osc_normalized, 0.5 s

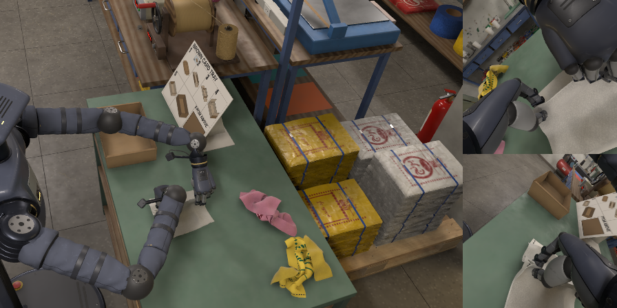R 507 -36 896, 0 1 -100, 1 100 1, 0, tips 13 33 124, 23 49 125, 8 49 126, -10 43 56, -22 41 51. L 647 -36 894, -1 -1 -100, 0 100 -1, 0, tips 16 -40 123, 23 -55 125, 7 -55 125, -11 -43 56, -22 -42 51. Base. Camera 224 -1038 2270, 33 62 -72, 93 -36 11

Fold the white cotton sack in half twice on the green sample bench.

[-0.027, -0.001, 0.052, -0.002, 0.002, 0.024, 1.00, 0.002, 0.007, -0.003, 0.000, 0.002, -0.002, 0.000, 0.000, 0.000, 0.000, 0.000, 0.000, 0.000, 0.000, 0.000, -0.032, 0.008, 0.059, 0.000, 0.000, 0.014, 1.00, 0.000, 0.000, 0.000, 0.000, 0.000, 0.000, 0.000, 0.000, 0.000, 0.000, 0.000, 0.000, 0.000, 0.000, 0.000, 0.000, 0.000, 0.000]
